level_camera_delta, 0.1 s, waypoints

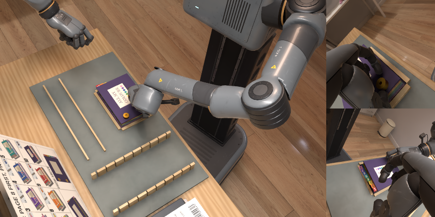R -231 917 862, 0 100 0, 93 0 -36, 18, tips 17 22 108, 26 70 109, 6 44 75, -13 40 66. L -4 1046 705, 0 100 2, 30 2 -95, 18, tips 17 -22 108, 26 -71 109, 6 -43 74, -13 -40 66. Camera 1091, 5 83 56, 100 -6 0

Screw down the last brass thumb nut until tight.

R500499500500499500499t500500500i500501500m500500500r500500499 L499500497500464501501t500501500i500501500m500500499r500499499
